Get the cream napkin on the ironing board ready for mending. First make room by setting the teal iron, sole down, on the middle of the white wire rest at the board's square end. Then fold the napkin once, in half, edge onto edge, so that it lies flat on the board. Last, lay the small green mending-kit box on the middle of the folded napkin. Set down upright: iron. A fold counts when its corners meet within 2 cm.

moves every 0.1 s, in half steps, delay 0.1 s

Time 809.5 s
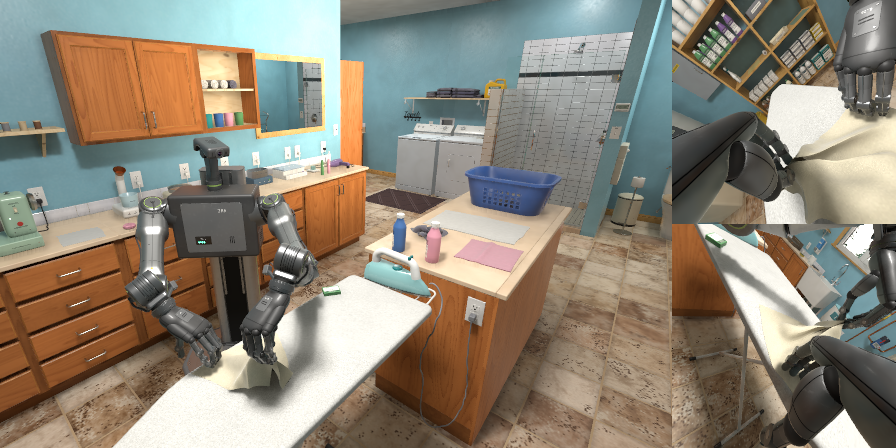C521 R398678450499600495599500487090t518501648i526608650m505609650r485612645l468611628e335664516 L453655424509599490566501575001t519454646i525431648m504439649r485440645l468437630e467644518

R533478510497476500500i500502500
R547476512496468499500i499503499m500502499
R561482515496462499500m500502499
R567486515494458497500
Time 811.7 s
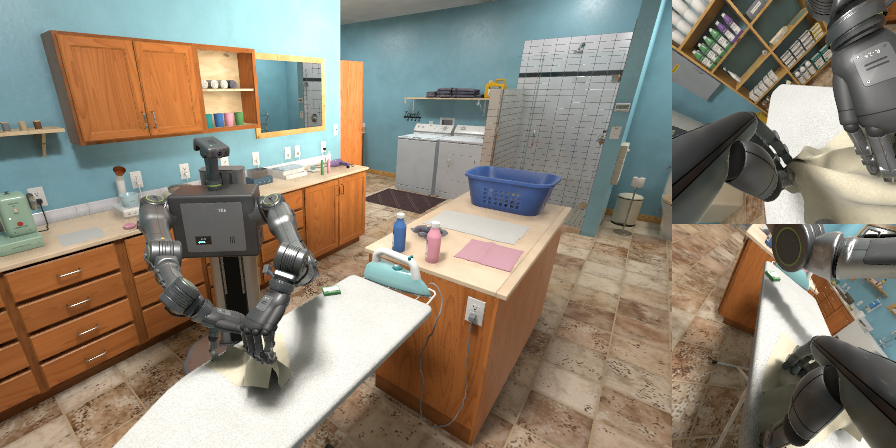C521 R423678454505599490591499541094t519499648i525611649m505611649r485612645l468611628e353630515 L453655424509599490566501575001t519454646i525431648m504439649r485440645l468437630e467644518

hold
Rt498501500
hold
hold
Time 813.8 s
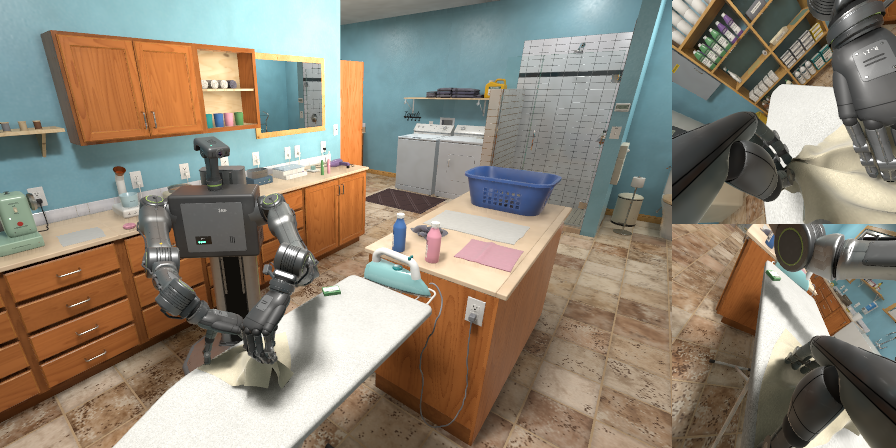C521 R422679453507599489591498541114t518487646i525625648m505625649r485625645l466623622e350635514 L453655424509599490566501575001t519454646i525431648m504439649r485440645l468437630e467644519

R487510502t502504501
hold
hold
Ri501498501
hold
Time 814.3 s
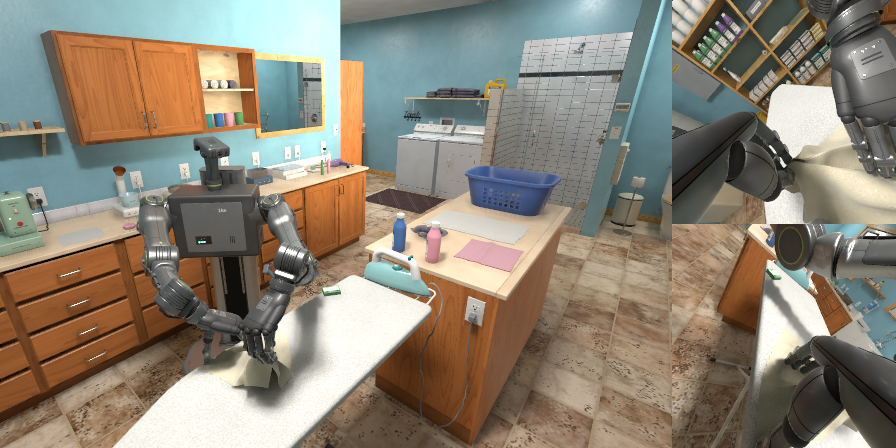C521 R421679452507599488591499541114t519491647i525624648m505625649r485625645l466623622e350634514 L453655424509599490566501575001t519454646i525431648m504439649r485440645l468437630e467644519

hold
hold
Ri500498500
hold
hold
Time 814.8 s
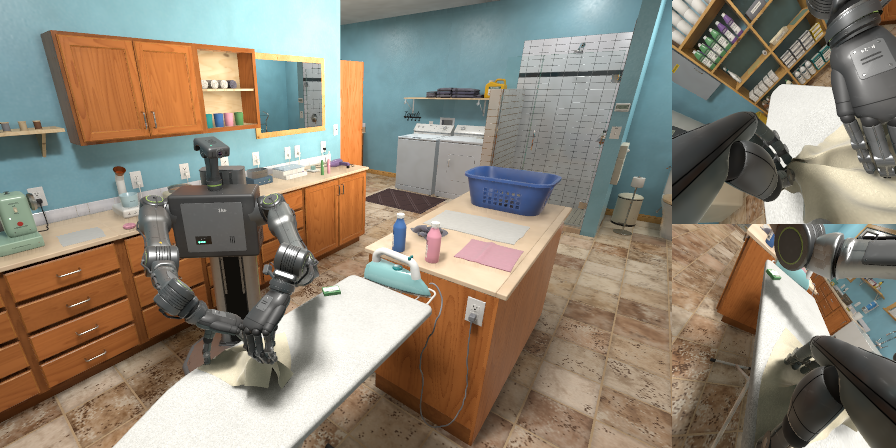C521 R421679452507599488591498541114t519491647i525624649m505625649r485625645l466623622e350634514 L453655424509599490566501575001t519454646i525431648m504439649r485440645l468437630e467644519

hold
Ri501501499
hold
Ri501502499
Rt501502501i500503499
hold
Ri500503499
Ri501503499
Rt500501500
Ri501503499
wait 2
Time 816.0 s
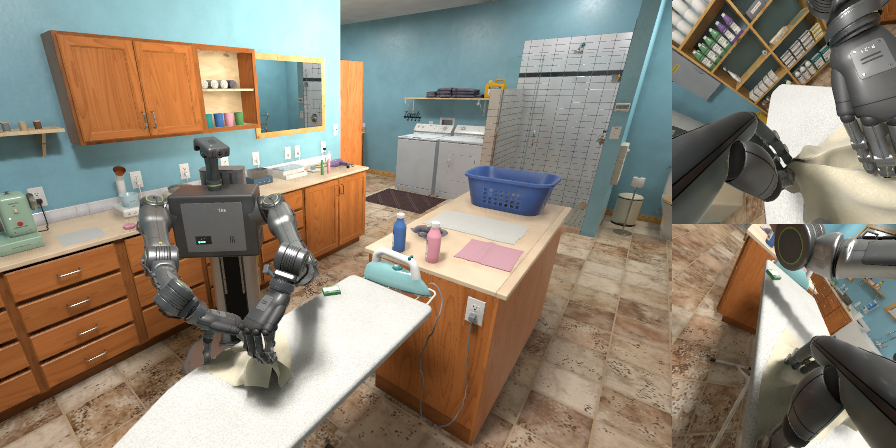C521 R421679452507599488591499540114t519491647i525624648m505625649r485625645l466623622e350634514 L453655424509599490566501575001t519454646i525431648m504439649r485440645l468437630e467644518

hold
Ri500502499
hold
hold
Ri500503499
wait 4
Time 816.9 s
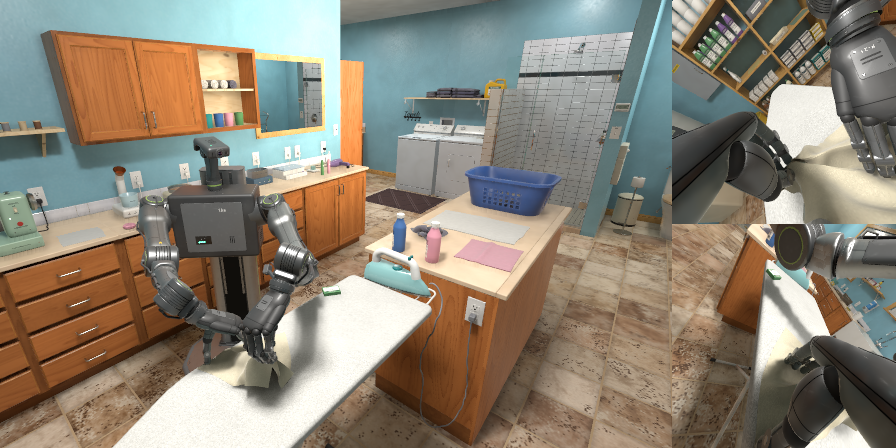C521 R421679452506599488591499540114t519492647i525625648m505625649r485625645l466623622e350634514 L453655424509599490566501575001t519454646i525431648m504439649r485440645l468437630e467644519

hold
R490510502
R486510497
R481512490
R476512488i501500500e500440494 L497498500
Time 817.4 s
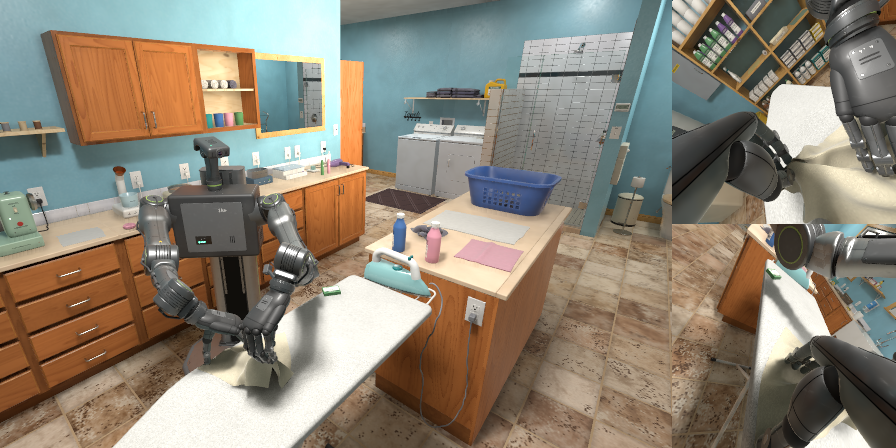C521 R420679451506599488591499541114t520493647i525626648m505625649r485625645l466623622e350631513 L453655425509599490566501575001t519454646i525431648m504439649r485440645l468437630e467644519

R473512488t498501500i500499500e496448493
R472512492t497500500i500499500
Rt497500501
hold
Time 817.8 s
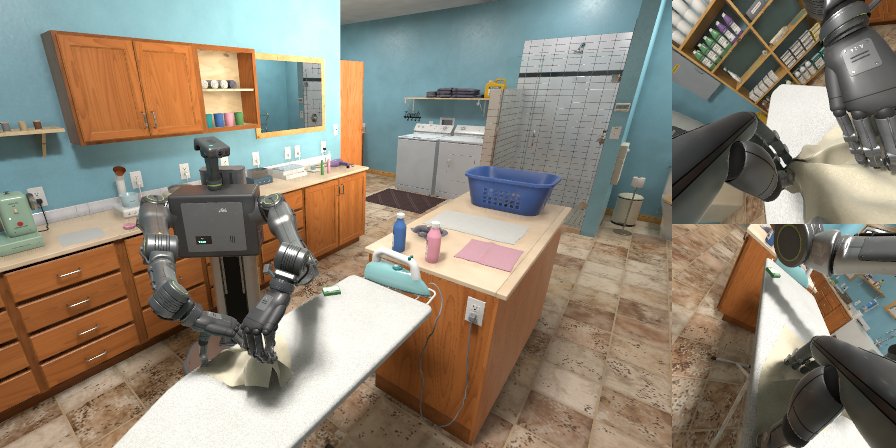C521 R418679449506599488592499540109t520497648i525622649m505625649r485625645l466623622e351623513 L453655424509599490566501575001t519454646i525431648m504439649r485440645l468437630e467644518

Rt497497500 L499498501
Rt497494498i500505498
Rt497493497i500506498
R487514504t497494498i500506498
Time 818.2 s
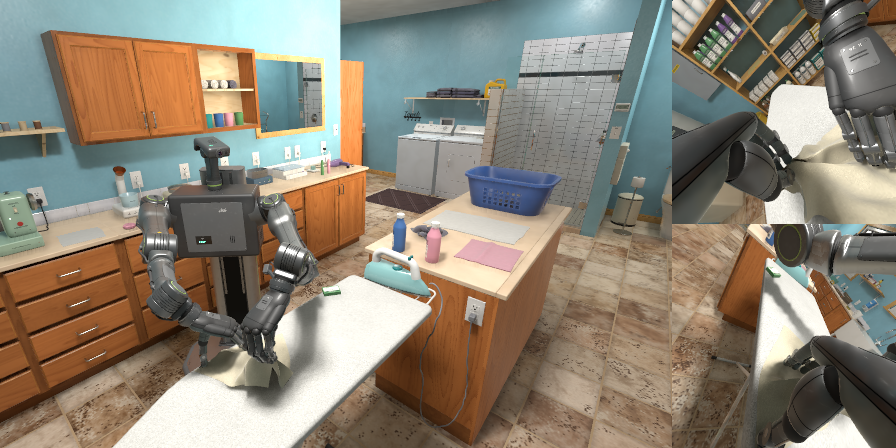C521 R418679449506599488592499540107t520498649i525621649m505625649r485625645l466623622e351622513 L453655424509599490566501575001t519454646i525431648m504439649r485440645l468437630e467644518

Rt498496499i500506498
hold
Ri500501500 L497498503
R490506507t500498500i500498501
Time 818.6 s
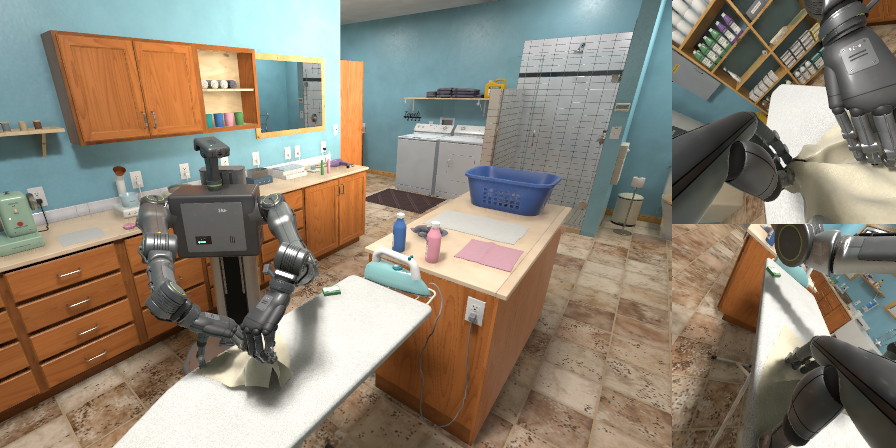C521 R417679449506599488592499540113t518495647i525627648m505625649r485625645l466623622e351622513 L453655424509599490566501575001t519454646i525431648m504439649r485440645l468437630e467644518

R490498507e489516494
R490486507e484522493
R492472509t501498500e491502494
R494456511e494488500 L497498503
R503448517t500496500e506470500 L499496504
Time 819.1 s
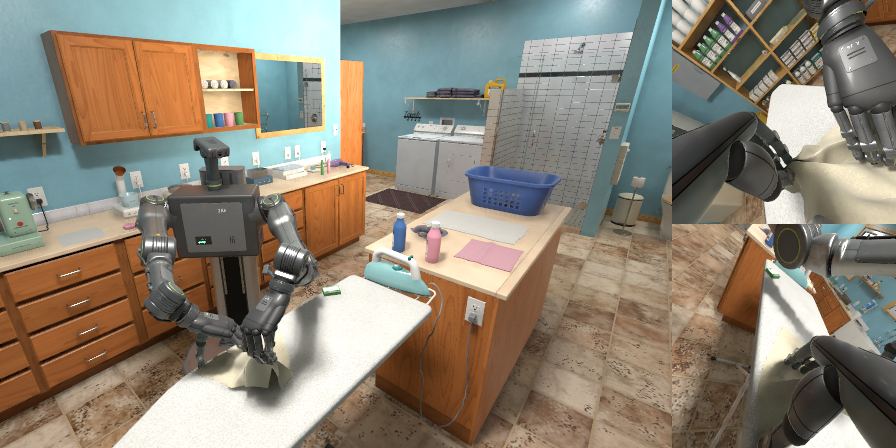C521 R417678448507599489591498540113t518493647i525623649m505625649r485625645l466623622e349624512 L453655424509599490566501575001t519454646i525431648m504439649r485440645l468437630e467644518

R513454527t500495500e507492504
R523466534t500495499
R527484541
R527496541t500499500
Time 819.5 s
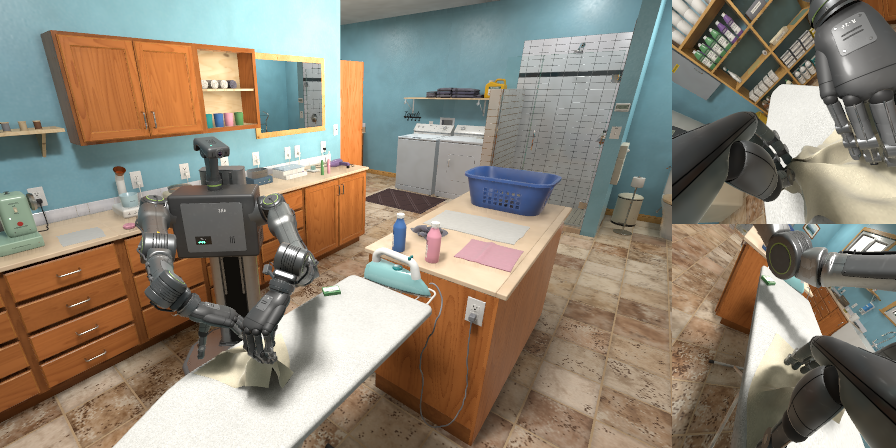C521 R420670450508599489591497541114t518488647i525623649m505625649r485625645l466623622e350623513 L453655424509599490566501575001t519454646i525431648m504439649r485440645l468437630e467644519

R522506535
R517512528
R509514520
R502514513
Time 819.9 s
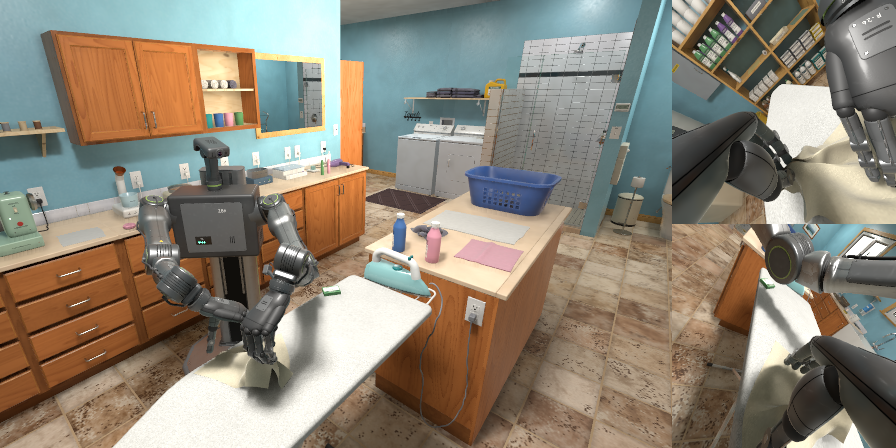C521 R424670455508599489591497540114t518487647i525623649m505625649r485625645l466623622e351633514 L453655424509599490566501575001t519454646i525431648m504439649r485440645l468437630e467644518

hold
hold
hold
hold
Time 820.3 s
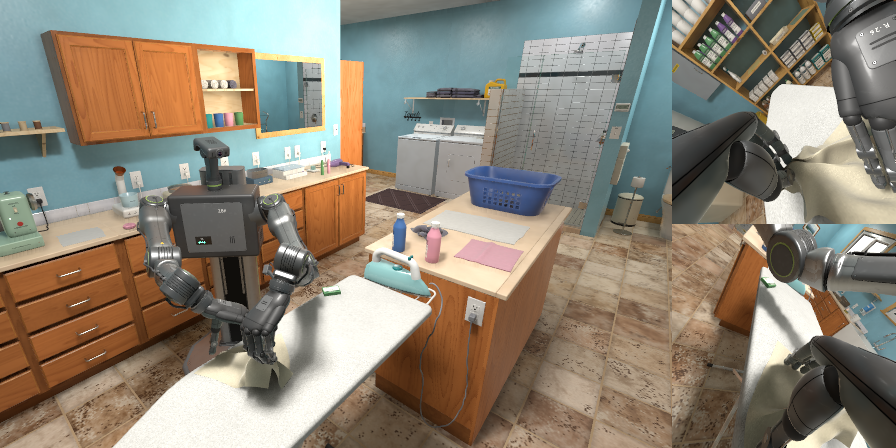C521 R425673456508599489591497540114t518487647i525623649m505625649r485625645l466623622e351634515 L453655424509599490566501575001t519454646i525431648m504439649r485440645l468437630e467644518

hold
hold
R494500509
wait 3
Rt500504501i500499500m500499500
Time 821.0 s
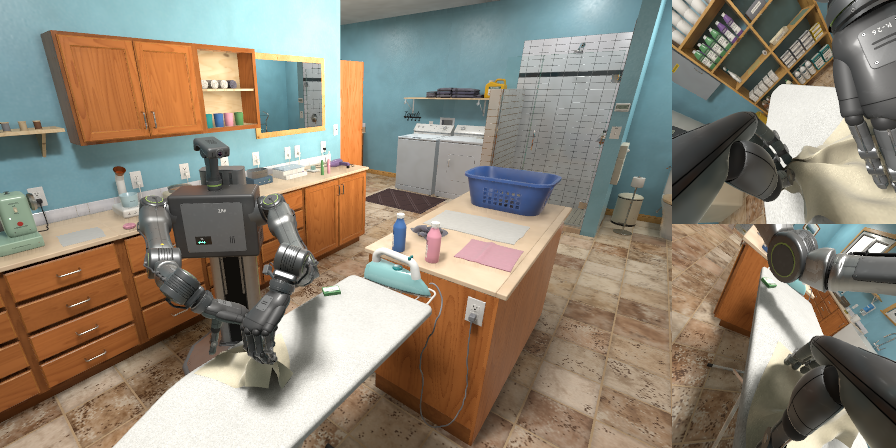C521 R425673456508599489591497540114t518487647i525623649m505625649r485625645l466623622e351636515 L453655424509599490566501575001t519454646i525431648m504439649r485440645l468437630e467644519

R499500507501498501500t500507501i500496500m500496500r500496500l500497502
R500504508t500508501i500493500m500492500r500493500l500495503
R503508508500498503500t500506500i500494499m500490500r500490500l501493504
R503514508499498501500t500505500i500494498m500495500r500490500l501492504
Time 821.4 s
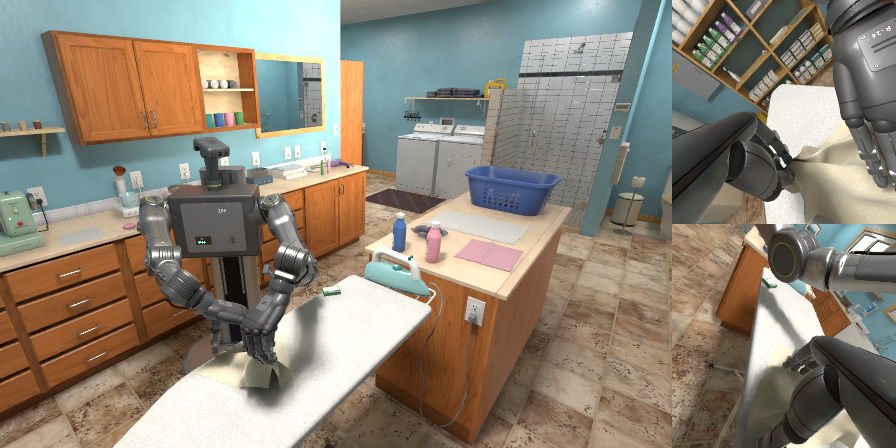C521 R425673456507599490591498541104t518495648i525615651m505619649r485620645l466619624e352634515 L453655424509599490566501575001t519454646i525431648m504439649r485440645l468437630e467644519

R501516507t500504500i500500499m500495500r500495500l500497502
R500518508499498501500t500501500i500501500m500499500r500497500l500498501
R497514509t500505500i500498500m500497500l500499501
R496510507t500501500i500498500
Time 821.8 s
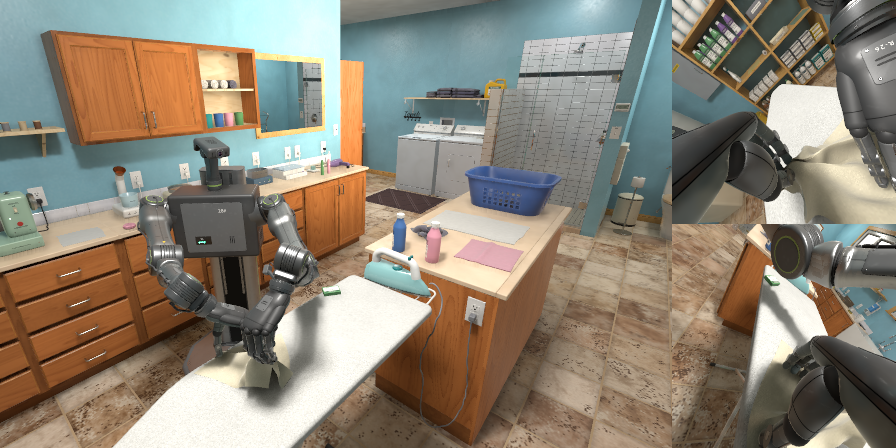C521 R426676457506599490591499542097t518499648i525613649m505614649r485612645l467613627e353633515 L453655424509599490566501575001t519454646i525431648m504439649r485440645l468437630e467644519

Rt500502500
Rt500499500m500498500
hold
hold
R496500507
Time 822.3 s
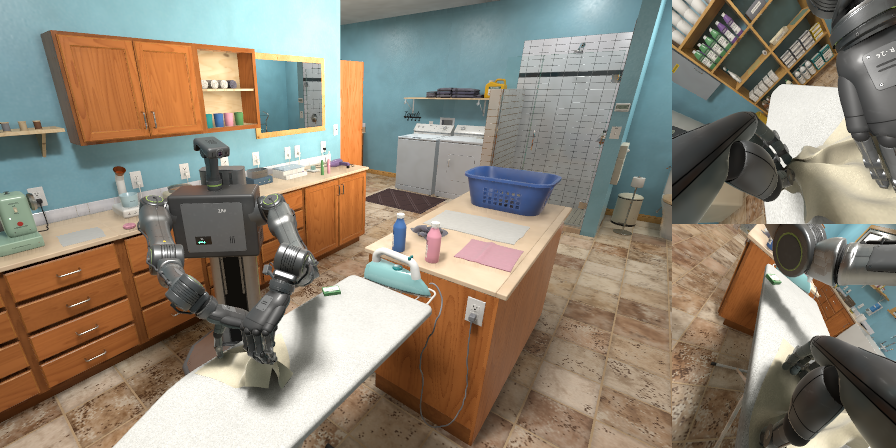C521 R426678457506599489591499542092t518501648i525611649m505611649r485612645l467613627e354633515 L453655424509599490566501575001t519454646i525431648m504439649r485440645l468437630e467644518

R496504507
R496506507
R496508507
R494508506
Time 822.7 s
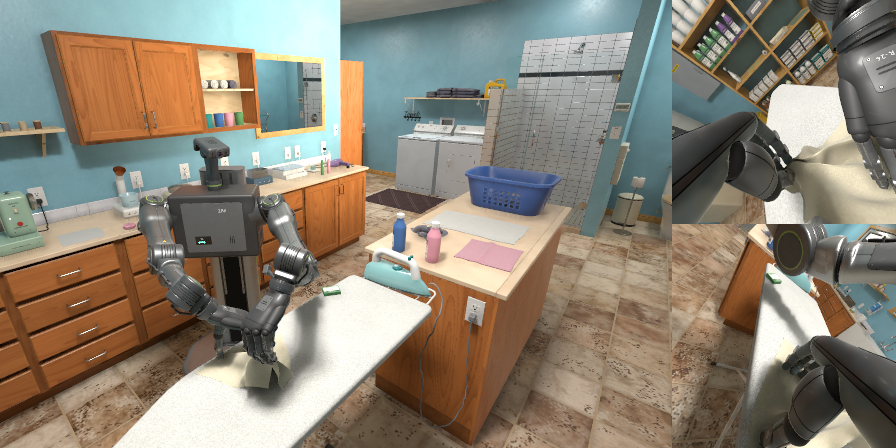C521 R426678457506599489591499542092t518500648i525611649m505611649r485612645l467613627e354633516 L453655424509599490566501575001t519454646i525431648m504439649r485440645l468437630e467644518

R494510506
hold
R494508506t499501500
hold
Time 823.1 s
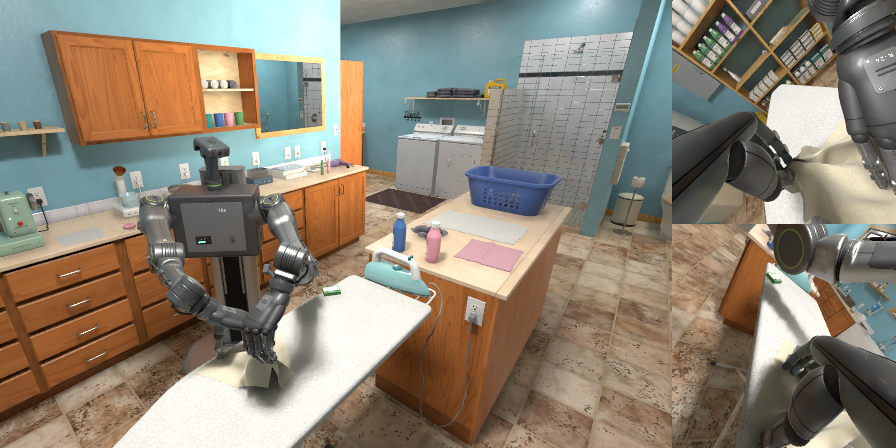C521 R426678456506599489591499542093t518500648i525611649m505611649r485612645l467613627e354632516 L453655424509599490566501575001t519454646i525431648m504439649r485440645l468437630e467644518

Ri501500500
hold
R496506507
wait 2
Rt499502500i500497500m500498500r500498500l500491503
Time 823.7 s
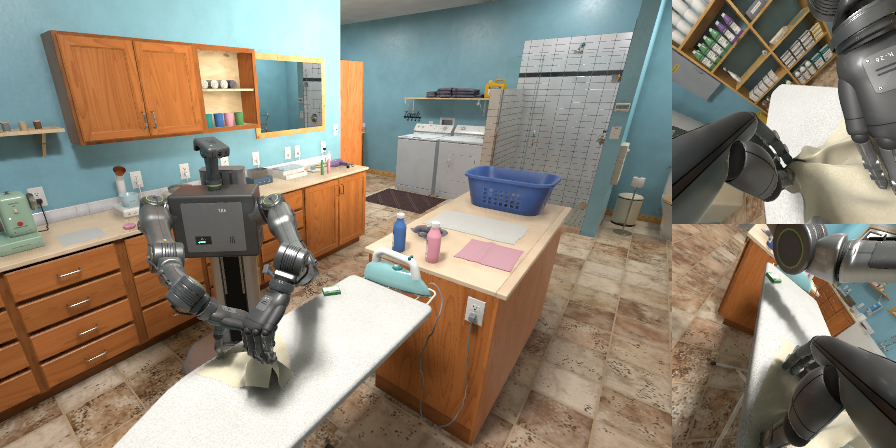C521 R426678456506599489591499542093t519500648i525611649m505611649r485612645l467613627e354632516 L453655424509599490566501575001t519454646i525431648m504439649r485440645l468437630e467644518

Rt499506500i500494500m500495500r500495500l500488503
Rt499509500i500490500m500491500r500492500l500486502
R493506507t499513500i500487500m500490500r500490500l500489500
Rt500513500i500486500m500489500r500489500l500490500
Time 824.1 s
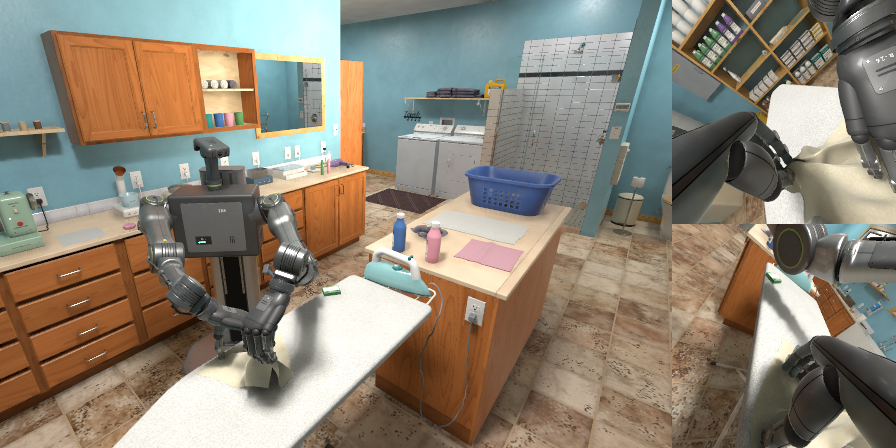C521 R427678456506599489591499542084t517503648i525607649m505604649r485605645l467598630e354632516 L453655424509599490566501575001t519454646i525431648m504439649r485440645l468437630e467644518

Rt501513500i500486500m500489500r500489500l500490500
Rt501512500i500487500m500489500r500489500l500489500
Rt501512500i500488500m500489500r500489500l500489500
Rt501511500i500488500m500489500r500489500l500496500
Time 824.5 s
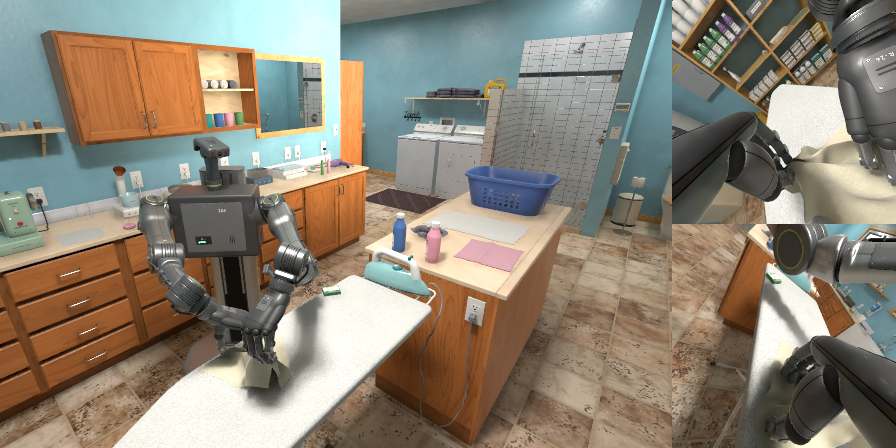C521 R427678456506599489591499542059t517515648i525594649m505590649r485591645l467585630e354632516 L453655424509599490566501575001t519454646i525431648m504439649r485440645l468437630e467644518

Rt501511500i500489500m500489500r500489500l500496500
Rt501511500i500489500m500495500r500495500
Rt501511500i500488500m500495500r500495500
Rt501507500i500491500m499500500l501500500
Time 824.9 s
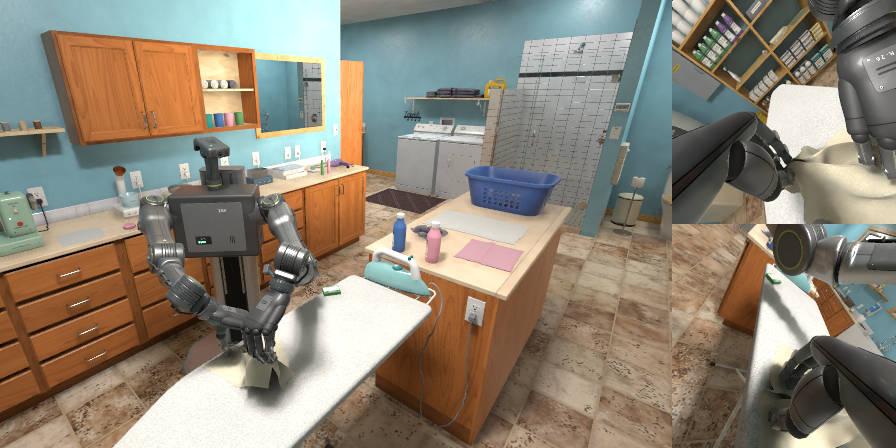C521 R427678457507599489591498542038t517527648i524586649m505579649r485580645l467579630e354632516 L453655424509599490566501575001t519454646i525431648m504439649r485440645l468437630e467644518

Rt501505499i500495499m500496499r500495500l501498500
R490510504t501510498i500491498m500493499r500495500l500496500
Rt501514496i500489497m500492498
Rm500495499
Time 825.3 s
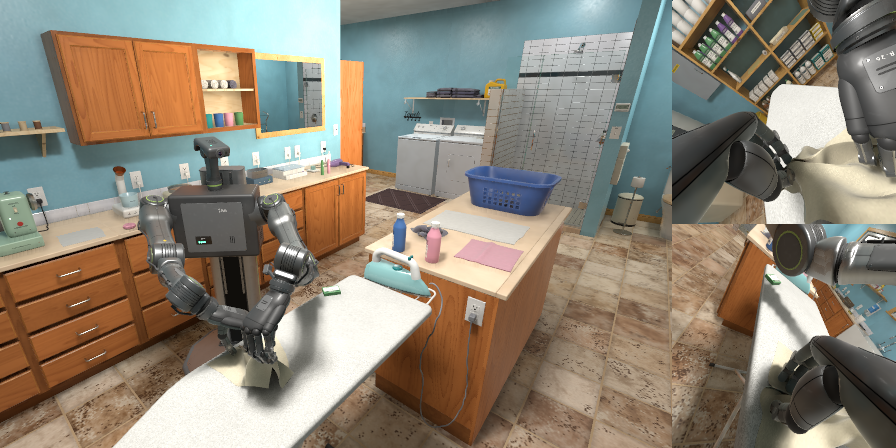C521 R427678457507599490591498542023t519537647i524583649m505573648r485574645l467576630e354632515 L453655424509599490566501575001t519454646i525431648m504439649r485440645l468437630e467644518

Rt500508498i500491499m500497500r500497500l500497500
Ri500494499m500498500
Rm500497500
Rt500500501r500497500l500498500
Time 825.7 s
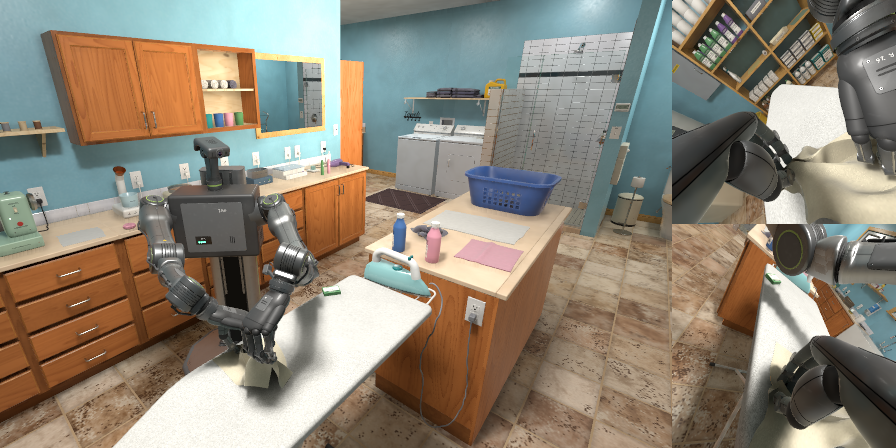C521 R427678457507599490591498542008t519547644i524576648m505569648r485571645l467573630e354632516 L453655424509599490566501575001t519454646i525431648m504439649r485440645l468437630e467644518

Rt499497501i501497500l500498500
Rt499495502i501498501m500500501l500498500
Rt499494502i501499501m500500501r500498500l500498500
Rt500495502
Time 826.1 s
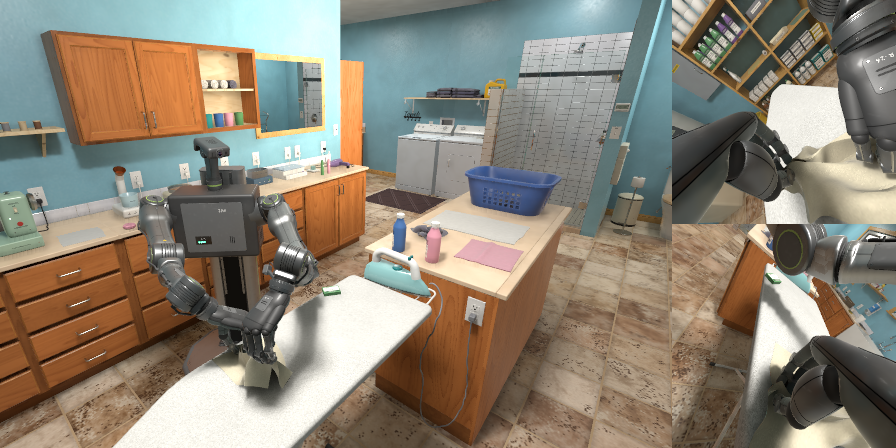C521 R427678456507599489591498542010t518543646i525575648m505567648r485568645l467571630e354632516 L453655424509599490566501575001t519454646i525431648m504439649r485440645l468437630e467644518

Rm500499500r500498500l500498500
hold
Rt500497501i500500501l501498500
Rr500499500
hold
Rt500499500i500499500m500499500r500499500l500499500
Rr500499500
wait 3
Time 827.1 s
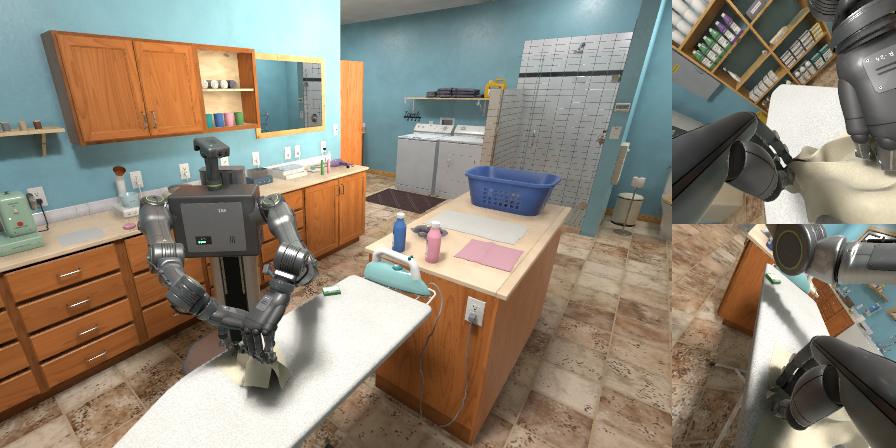C521 R427678456507599489591498542014t518538648i525574649m505566649r485565645l467567630e354632515 L453655424509599490566501575001t519454646i525431648m504439649r485440645l468437630e467644518

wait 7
R494502506t500504499i500497499m500499500
R493506507t501509498i500495499m500497500
Rt501514496i500492498m500496499
Rt501513496i500492498
Ri500492498m500497499r500499500l500499500
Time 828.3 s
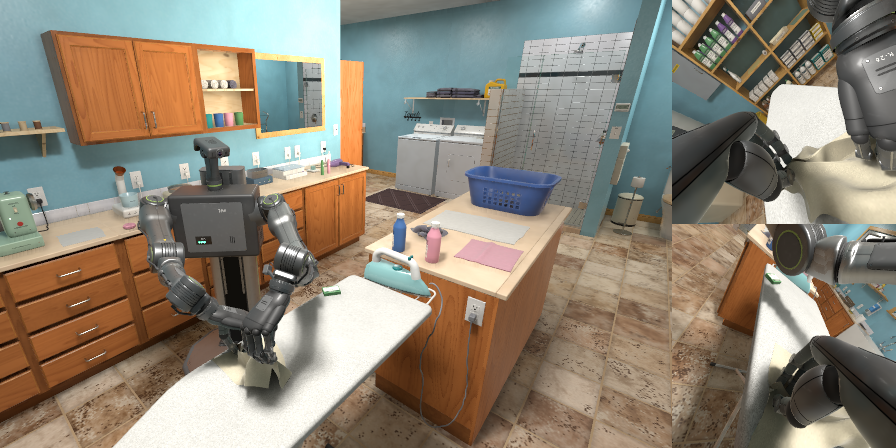C521 R427678457507599490591498542005t519545646i525572649m505564649r485565645l467567630e354632516 L453655424509599490566501575001t519454646i525431648m504439649r485440645l468437630e467644518

hold
R492504506m500496499r500498500
Rt501507498i500493498l500499500
hold
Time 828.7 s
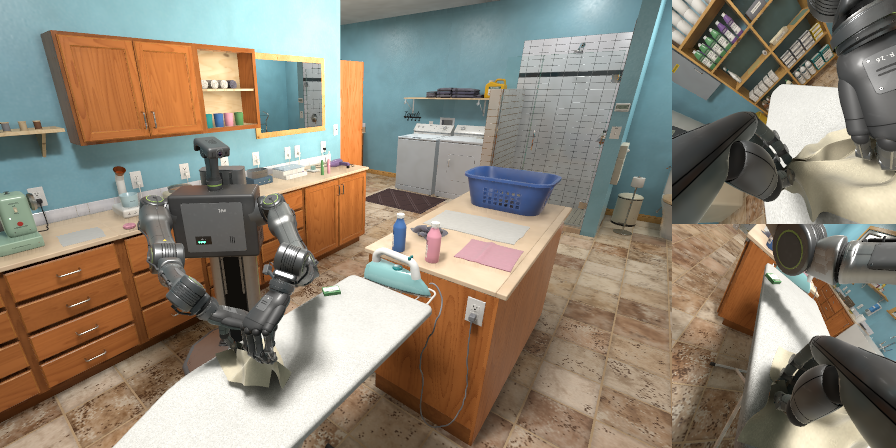C521 R427678457507599489591499542001t519548645i525570648m504563649r485564645l467566630e354632516 L453655424509599490566501575001t519454646i525431648m504439649r485440645l468437630e467644518

Rt501508497m501496498r500499500l500498500
hold
hold
R490500507499498499500 L500498503
R490496507496498496500 L501496504
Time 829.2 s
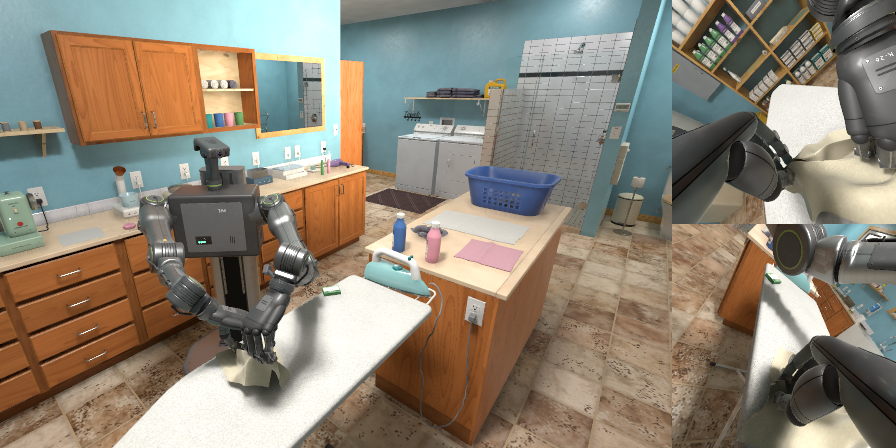C521 R427678456506599489591499542001t519548645i525570648m505563649r485562645l467564630e354632516 L453655424509599490566501575001t519454646i525431648m504439649r485440645l468437630e467644518

R490488507494494492500 L506494506
R492478509493490487500 L507492507503500500500
R494466511493486485500m500495498 L514490511
R499458516496486482500t500504500i500497500m500496499 L523488514
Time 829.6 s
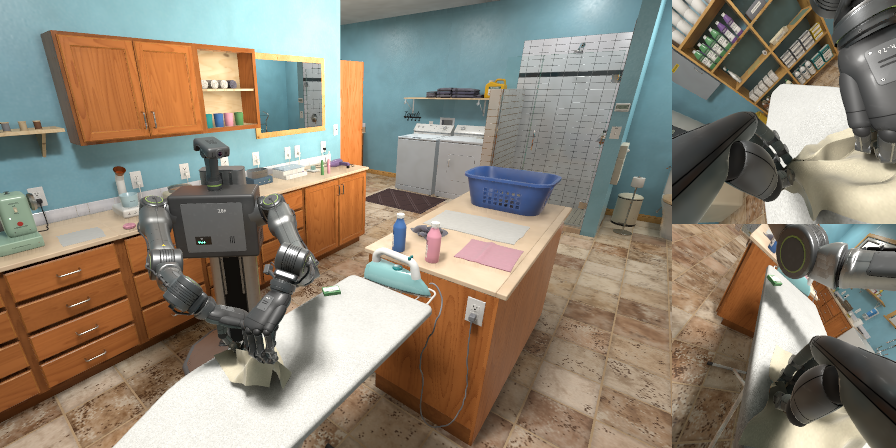C521 R426677456510599487589496545000t519548645i525568648m505563649r485562645l467564630e352638515 L453655424509599490566501575001t519454646i525431648m504439649r485440645l468437630e468644519

R504448521498484482500t499502500i500498500m500497499 L531486517
R512440528501484482500t500505499i500497499m500496498r500499500 L538484521503498500500
R517432534504484484500t499502500i500498500m500496499r500498500l500498500 L546480525
R523428539507486484500 L551478528
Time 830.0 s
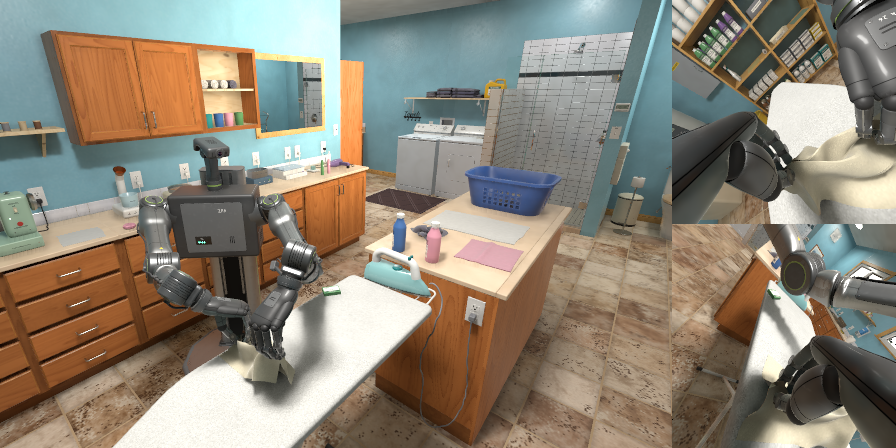C521 R428668459523596487584487553001t519547646i525568648m505563649r485561645l467564630e350639514 L459653427509599492566500575001t519454646i525431648m504439649r485440645l468437630e472642520

R525428544508490483500 L557476530500500500500
R527430546508492480500t500504499i500497499m500496499r500499500 L561476532
R526434548510496479500t500506498i499496498m500496498r500499500l500499500 L564474535
R527438549508498477500t500508498i499495499m501495498 L567472535
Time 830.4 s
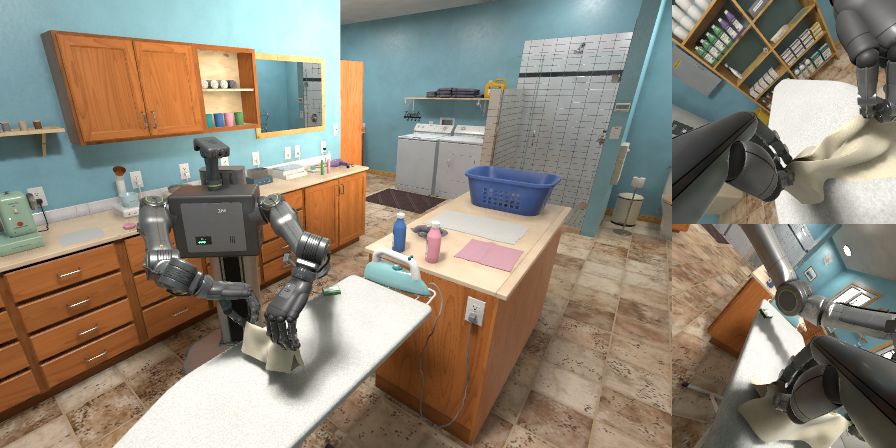C521 R433657466533594493579477558001t519546647i525567649m504562650r485560645l467562630e350638515 L469649432509599492566500576001t519454646i525431648m504439649r485440645l468437630e480640523

R526446545508500477500t500509497i499494498r500499500 L563472533
R525454541508500480500t500511496i500493498m501494497 L556476529
R517462531507500484500t500513495i500492497m500493496r500498499l500499500 L543480522t499496499i500502500m501503499
R510474524506502489500t501514495m500492496 L528486517t499495499i500502500
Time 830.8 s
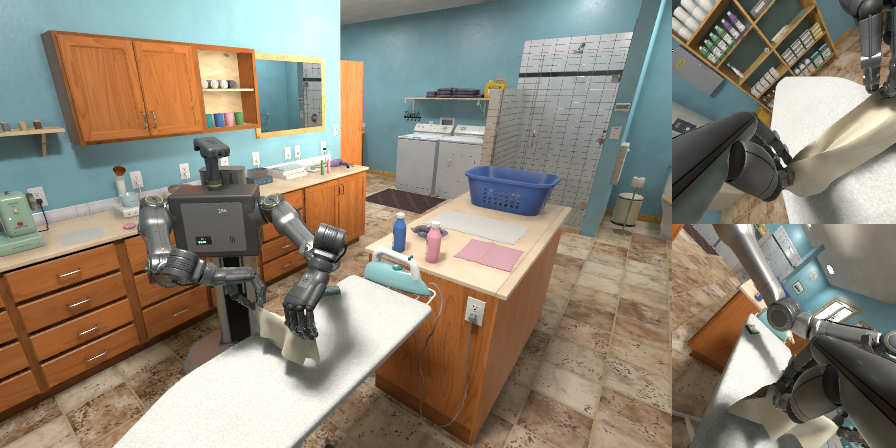C521 R438649472543590496575467557000t519546647i525566649m505563651r485560645l467561630e351642515 L478646436509599492566500575001t519454647i525431648m504439649r485440645l468437630e485639526

R503484514 L516490510t499493498i500503499m501504498
R499492510 L506494506t499491497i500504499m500505497l500501500
Lt499489496i500505498m500506497r500501500
Lt499488496m500507497
